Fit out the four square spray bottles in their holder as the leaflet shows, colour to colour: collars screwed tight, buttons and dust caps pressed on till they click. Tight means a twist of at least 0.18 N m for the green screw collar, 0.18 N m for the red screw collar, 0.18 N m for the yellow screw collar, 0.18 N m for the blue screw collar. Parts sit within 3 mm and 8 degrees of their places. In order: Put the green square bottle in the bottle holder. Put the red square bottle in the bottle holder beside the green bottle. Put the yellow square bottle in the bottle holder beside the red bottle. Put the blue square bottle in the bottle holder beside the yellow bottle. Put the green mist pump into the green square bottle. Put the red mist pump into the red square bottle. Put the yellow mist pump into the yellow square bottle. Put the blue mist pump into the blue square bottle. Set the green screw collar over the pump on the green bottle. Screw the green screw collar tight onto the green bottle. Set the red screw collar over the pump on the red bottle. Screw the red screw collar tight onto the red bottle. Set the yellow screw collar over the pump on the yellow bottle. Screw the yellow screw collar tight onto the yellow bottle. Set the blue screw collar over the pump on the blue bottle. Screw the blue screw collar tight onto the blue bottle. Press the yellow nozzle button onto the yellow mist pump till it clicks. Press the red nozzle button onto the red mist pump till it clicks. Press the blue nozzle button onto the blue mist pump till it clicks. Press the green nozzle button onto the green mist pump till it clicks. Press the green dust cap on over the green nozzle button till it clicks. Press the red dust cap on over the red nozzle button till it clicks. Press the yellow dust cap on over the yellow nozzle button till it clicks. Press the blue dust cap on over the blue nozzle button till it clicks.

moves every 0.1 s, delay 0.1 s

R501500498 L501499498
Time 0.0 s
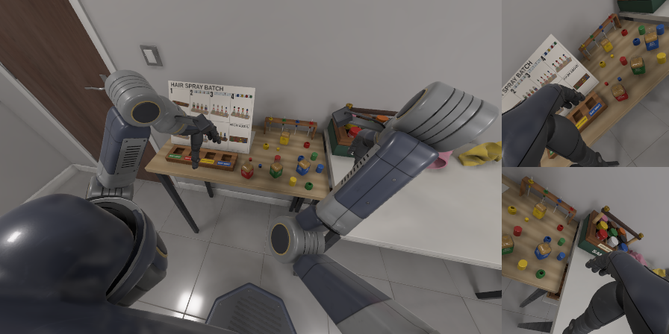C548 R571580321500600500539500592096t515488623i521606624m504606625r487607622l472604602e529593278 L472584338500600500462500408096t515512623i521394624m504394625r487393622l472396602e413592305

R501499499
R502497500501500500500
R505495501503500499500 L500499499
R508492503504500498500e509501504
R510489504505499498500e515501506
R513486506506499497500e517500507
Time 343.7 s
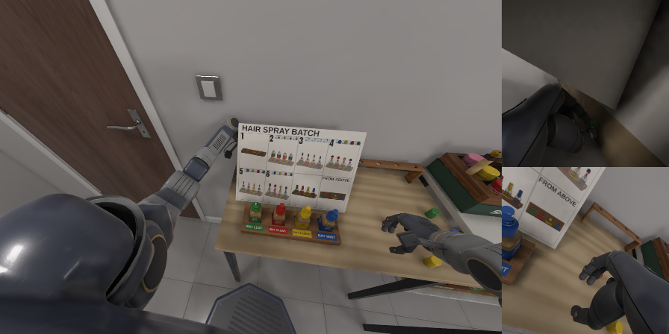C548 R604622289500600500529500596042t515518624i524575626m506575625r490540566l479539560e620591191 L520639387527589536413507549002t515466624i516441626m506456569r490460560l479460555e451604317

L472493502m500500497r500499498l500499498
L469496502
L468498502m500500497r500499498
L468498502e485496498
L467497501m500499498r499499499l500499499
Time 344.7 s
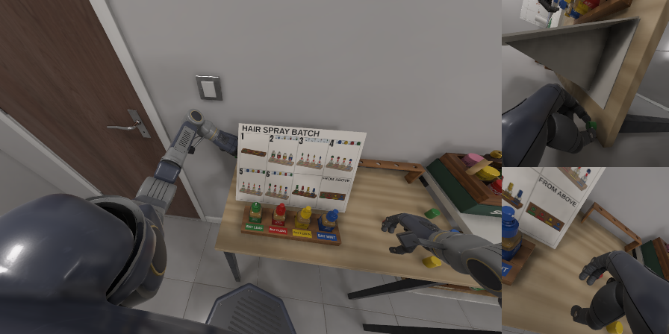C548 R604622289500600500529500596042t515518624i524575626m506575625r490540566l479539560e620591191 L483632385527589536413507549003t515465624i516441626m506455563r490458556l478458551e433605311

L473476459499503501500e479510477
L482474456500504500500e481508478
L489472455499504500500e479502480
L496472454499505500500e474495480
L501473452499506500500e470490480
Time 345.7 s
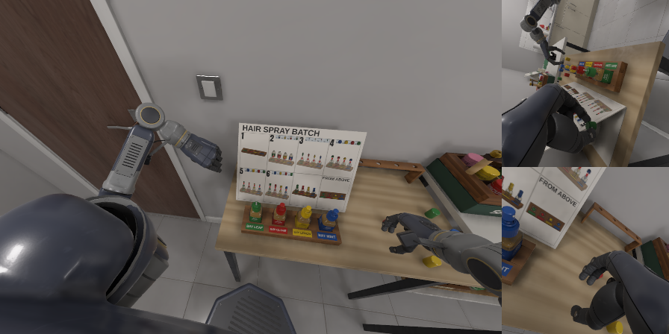C548 R604621289500600500529500596042t515518624i524575626m506575625r490540566l479539560e621591192 L476605340532589532421506562003t515465624i516441626m506455563r490458556l478458551e409603290

L535488464499504499500e506502508
L539492464e509502510
L541497465e511502512
L540505470500501499500
L536512477
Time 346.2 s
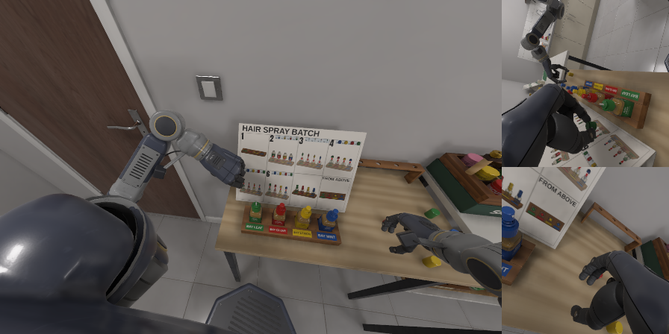C548 R604622289500600500529500596042t515518624i524575626m506575625r490540566l479539560e621591192 L496600320533590530425506566003t515465624i516441626m506455563r490458556l478458551e412603295

L524515486
L512514493
L505508497
hold
hold
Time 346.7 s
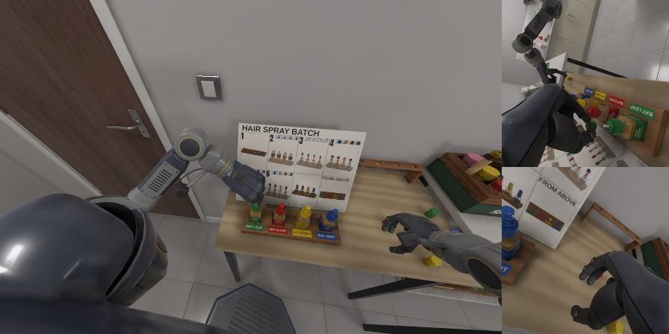C548 R604621289500600500529500596042t515518624i524575626m506575625r490540566l479539560e620591192 L507607313534589529425507566003t515465624i516441626m506455563r490458556l478458551e418608296

hold
hold
L499506500
L499512500
L500513499
L500510499e499503494
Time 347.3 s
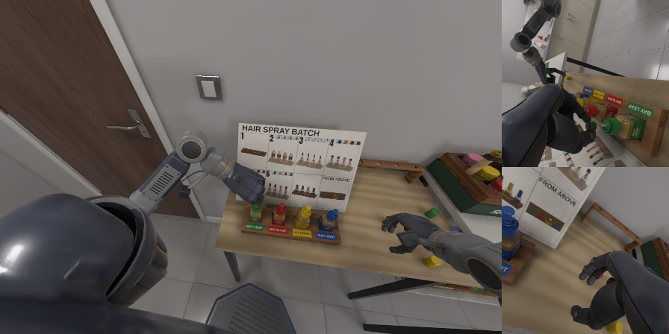C548 R604622289500600500529500596042t515518624i524575626m506575625r490540566l479539560e621591192 L508610314534589529425507566003t515465624i516441626m506455563r490458556l478458551e418610293

L500507499e498501496
L499505500e500502497
L499505500e502503496
L499505499
Lt502491498r500499499
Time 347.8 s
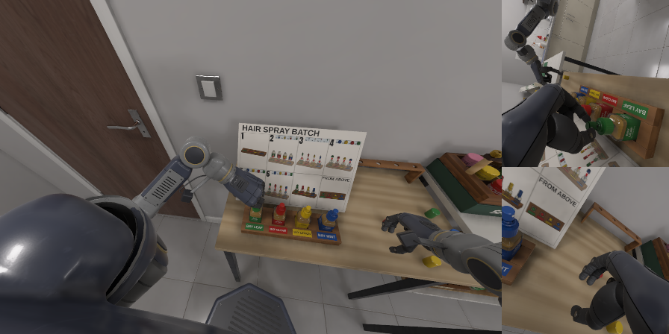C548 R604621289500600500529500596042t515518624i524575626m506575625r490540566l479539560e621591192 L508614314534589529425507566003t515465624i516440626m506455563r490458556l478458551e418612291

hold
L500502500
hold
R500499500 Lt501493498i501508497
R506496503 L499500500t500498499i500503499
R515493507500499500500 L499499501t500501500i500499500
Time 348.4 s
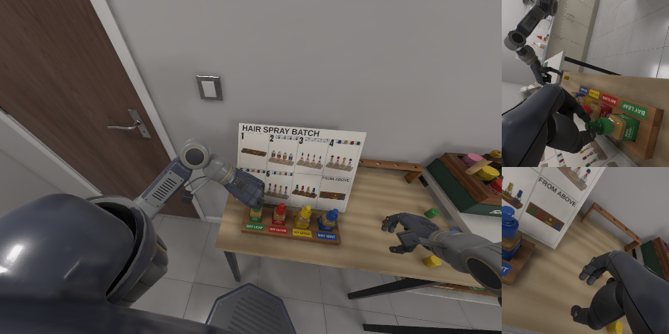C548 R604621289500600500529500596042t515518624i524575626m506575625r490540566l479539560e621591192 L508614314534589530425507566003t515465624i516440625m506455563r490457556l478458551e418612290

R527494512500497499500 L499499501t500502500i500498500
R537497517500495498500 L499498500t500503500i500497500
R544500521500493498500 L498490500t500505500i499496500
R549501523500492498500e510489516 L495481500t500509500i499491500m500501505r500501504l500502504
R549503523500492498500e510489519 L484475501m500501504r500501503l500501503
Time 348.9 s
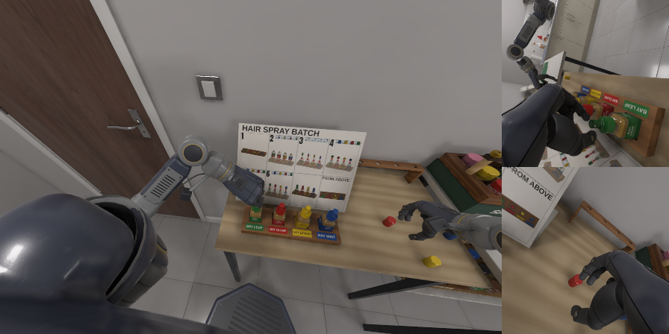C548 R623620299502600499520500598042t515518624i524575626m506575625r490540566l479539560e624587196 L507611314534589529425507566010t515470624i515435626m506455563r490457556l478458551e418611292

R547504522500493498500e508493522 L472474503i500496500m500501507r500502506l501502506
R547505521501493497500e507495526 L461478505m500500504r500501504l501501504
R548507520501492497500 L455484508m500499504l501501504
R549510520500492497500 L451490509m500500502r500500502e481493480
R548513521500492498500 L448494510m500500502r500500502l500500502e475486475
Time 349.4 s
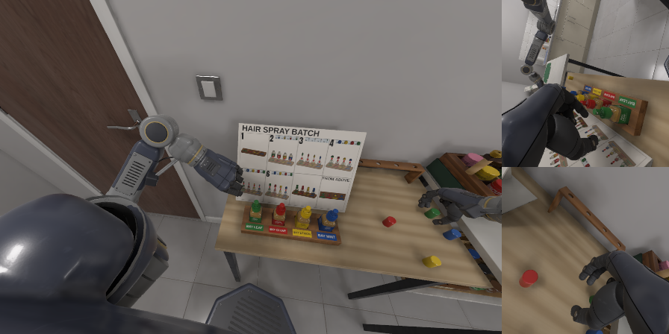C548 R651623311506600500505500600042t515518624i524575626m506575625r490540566l479539560e629583209 L489599317534589530425507566019t515476624i515429626m506456571r490459563l479461558e410605290

R544515519500493498500 L448497510m500500502r500500502e478487475
R537516516500495497500 L449500510m500500502r500500502e485491477
R524516510500497498500 L448504510e484487476
R513515504 L446507510m500500502e485487478
R505509500 L449506508e489490483
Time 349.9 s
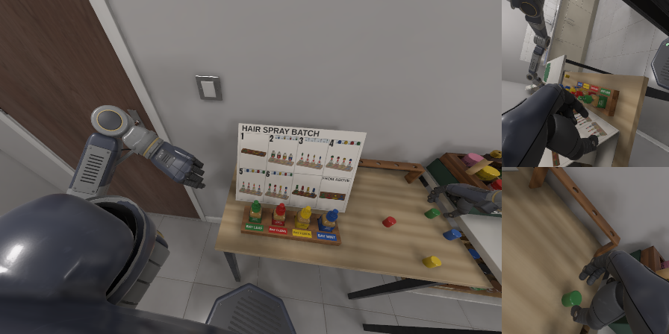C548 R670632320508600500495501600042t515518624i524575626m506575625r490540566l479539560e629581228 L460599323534589529425507566019t515476624i515429626m507456573r490459566l478461560e399599275

L455503506500500501500e488483486
L464501505e488482489
L473500504e490483493
L486500502
hold
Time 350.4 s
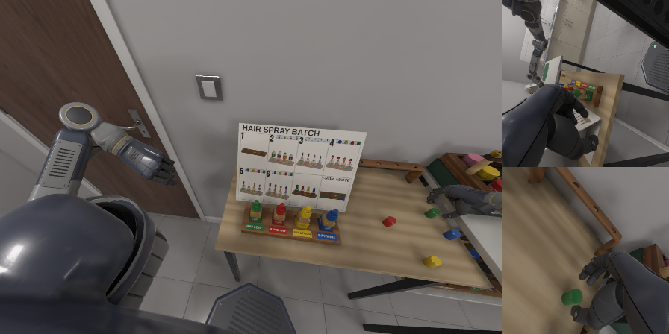C548 R671633320509600500496501600042t515518624i524575626m506575625r490540566l479539560e628582230 L441601326534589529425507566019t515476624i515429626m507456574r490459566l478461560e394591267

hold
hold
hold
hold
R500499500
R500498500
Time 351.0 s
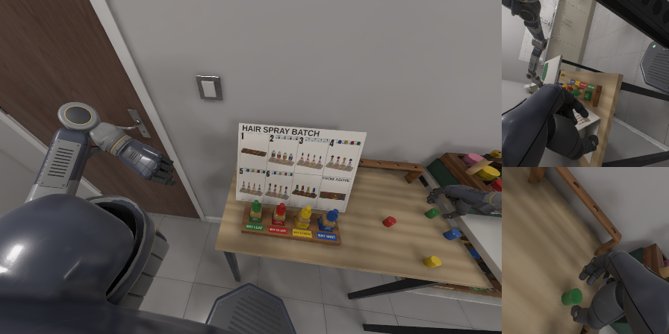C548 R671634320509600500496501600042t515518624i524575626m506575625r490540566l479539560e628582230 L440601326534589529425506566019t515476624i515429626m507456574r490459566l478461560e393591267

hold
hold
L499499499
R500501499t500503500i500498500m501498500
R500506498501499500500t500504500i499496500r500500499l500500499
R500511497t500502500i500498500m500498500r500501500
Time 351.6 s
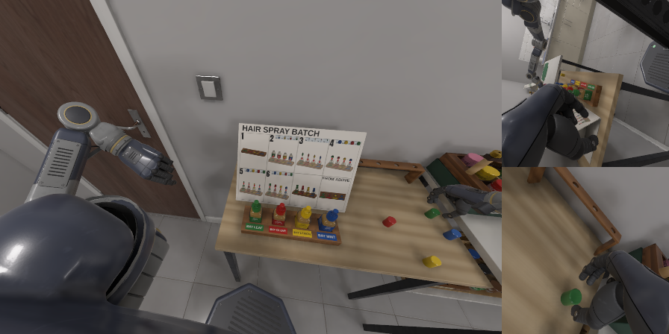C548 R671634320509600500495500600040t515520624i524574626m506574625r490540566l479539560e628582230 L440601326534589529425506566019t515476624i515429626m507456574r490459566l478461560e393591267

R501513497r500501500
R501512498500500499500r500500501
R500509499
R499505499l500500501
hold
